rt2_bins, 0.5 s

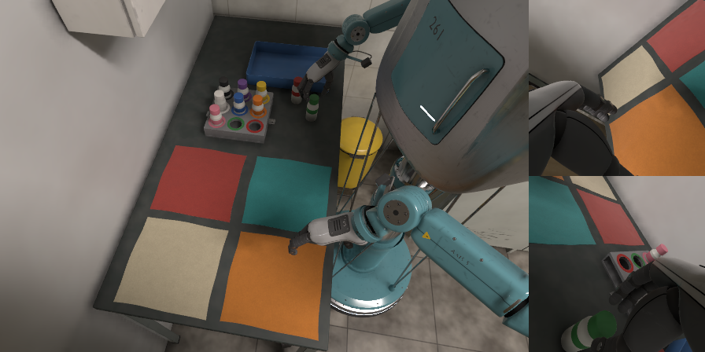R 177 -351 114, 0 0 -100, 99 16 0, 45, tips 15 17 124, 21 77 125, 4 77 126. L 334 170 203, 0 0 -100, -98 19 0, 96, tips 15 12 123, 21 -106 124, 4 -106 125. Base. Camera 506 400 885, -11 -53 -84, -98 21 0

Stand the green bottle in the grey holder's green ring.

0 129 128 115 128 128 128 136 128 128 128 128 128 128 128 128 128 128 128 128 128 128 128 0 128 128 128 128 128 128 128 128 128 128 128 128
